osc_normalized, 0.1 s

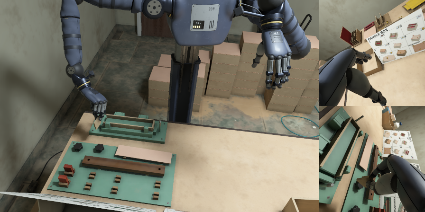R 354 -493 126, 39 -11 -91, 43 90 8, 0, tips 15 41 124, 16 56 125, 7 45 63, -10 43 56, -22 41 51. L 576 61 463, 0 0 -100, -100 0 0, 96, tips 15 12 123, 21 -106 124, 4 -106 125, -13 -107 122, -28 -104 102. Base. Camera 1207 -366 902, -75 13 -65, 14 99 3

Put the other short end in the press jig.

[-0.062, 0.017, -0.005, -0.005, 0.004, 0.052, 1.00, 0.000, 0.000, 0.000, 0.000, 0.000, 0.000, 0.000, 0.000, 0.000, 0.000, 0.000, 0.000, 0.000, 0.000, 0.000, 0.000, 0.000, 0.000, 0.000, 0.000, 0.000, -1.00, 0.000, 0.000, 0.000, 0.000, 0.000, 0.000, 0.000, 0.000, 0.000, 0.000, 0.000, 0.000, 0.000, 0.000, 0.000, 0.000, 0.000, 0.000]
